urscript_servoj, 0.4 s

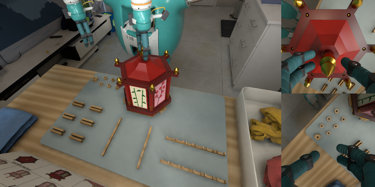R joints 108 76 -69 134 110 -88 33, 327 -168 1047, 3 2 -100, 65 76 3, 30, tips 0 -24 145, 12 23 146, -12 23 147. L joints 120 62 -83 122 -67 83 110, 357 104 1052, 0 0 -100, 89 45 0, 46, tips 0 32 146, 12 -31 147, -12 -31 147. Torso joints 463. Base. Camera 796 265 1340, -62 -27 -74, -33 94 -7
servoj([1.8772, 1.3229, -1.2112, 2.3369, 1.9231, -1.5319, 0.5782]) # right
rq_move(194) # right
set_thumb([0.000, -0.024, 0.145]) # right
set_index([0.012, 0.023, 0.146]) # right
set_middle([-0.012, 0.023, 0.147]) # right
servoj([2.0996, 1.0887, -1.4552, 2.1288, -1.1683, 1.4438, 1.9225]) # left
rq_move(162) # left
set_thumb([0.000, 0.032, 0.146]) # left
set_index([0.012, -0.031, 0.147]) # left
set_middle([-0.012, -0.031, 0.147]) # left
set_torso([0.463])
set_base([0.000, 0.000, 0.0000])

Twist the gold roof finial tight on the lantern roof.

servoj([1.8688, 1.3203, -1.2167, 2.3350, 1.9172, -1.5276, 0.5755]) # right
set_thumb([0.000, -0.023, 0.145]) # right
set_middle([-0.012, 0.024, 0.147]) # right
servoj([2.1835, 1.0850, -1.5712, 2.1214, -1.1326, 1.3785, 2.6567]) # left
set_torso([0.465])
